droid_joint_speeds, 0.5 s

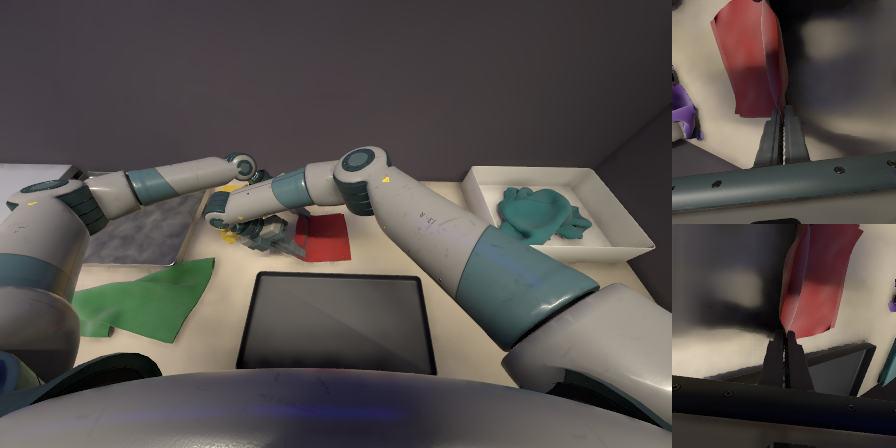R joints 74 -23 -113 65 -96 105 -88, 460 121 31, 0 -59 -81, 0 -81 59, 4. L joints 64 43 -87 92 98 -50 -142, 605 122 32, 0 -59 -81, 0 81 -59, 4. Torso joints 767. Base. Camera 128 5 680, 56 2 -83, 3 -100 0

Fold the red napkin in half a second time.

[0.00, 0.01, 0.00, 0.02, 0.00, 0.00, 0.01, 0.96, 0.00, -0.01, 0.00, 0.00, -0.01, 0.00, 0.01, 0.95, 0.000, 0.000, 0.000, 0.000]
